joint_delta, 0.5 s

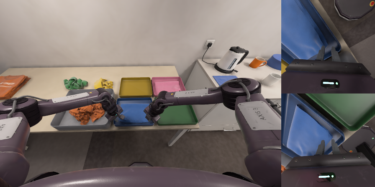R joints 80 25 -120 90 -42 -11 20, 470 -56 58, 14 19 -97, -72 -65 -23, 22. L joints 67 40 -98 89 -61 -16 4, 467 170 59, 5 -7 -100, -76 65 -9, 22. Torso joints 851. Base. Head 0 50. Camera 134 1 757, 64 0 -77, 0 -100 0

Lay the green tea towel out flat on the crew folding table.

R543521511551466508528500 L544518500547460518537500 T501 B500500500
